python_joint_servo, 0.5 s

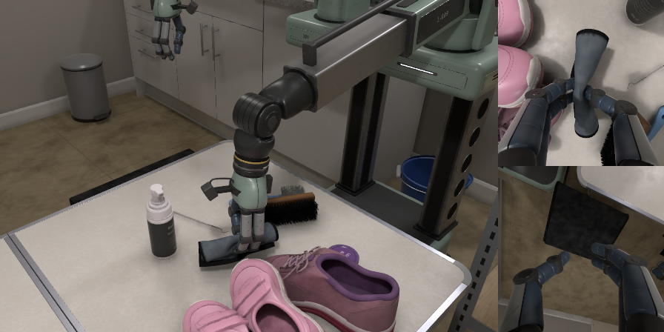R joints 19 99 94 0 -99 -44, 530 -333 230, 0 0 -100, 91 42 0, 31, tips 0 -25 145, 12 23 146, -12 23 146. L joints 1 81 255 0 -73 68, 755 187 54, 15 0 -99, -35 -93 -6, 2, tips 0 9 143, 12 -10 145, -12 -10 146. Torso joints 586. Camera 1168 659 615, -57 -62 -54, -74 68 0
right.servo_j([0.329, 1.726, 0.094, 0.003, -1.729, -0.763])
right.gripper.move(0.031)
right.move_thumb(0.000, -0.025, 0.145)
right.move_index(0.012, 0.023, 0.146)
right.move_middle(-0.012, 0.023, 0.146)
left.servo_j([0.025, 1.422, 0.255, 0.003, -1.269, 1.179])
left.gripper.move(0.002)
left.move_thumb(0.000, 0.009, 0.143)
left.move_index(0.012, -0.010, 0.145)
left.move_middle(-0.012, -0.010, 0.146)
torso.move(0.586)

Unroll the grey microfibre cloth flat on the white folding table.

right.move_index(0.012, 0.024, 0.146)
right.move_middle(-0.012, 0.024, 0.146)
left.servo_j([0.025, 1.478, 0.240, 0.003, -1.327, 1.180])
left.gripper.move(0.000)
left.move_thumb(0.000, 0.009, 0.144)
left.move_index(0.012, -0.009, 0.146)
left.move_middle(-0.012, -0.008, 0.146)
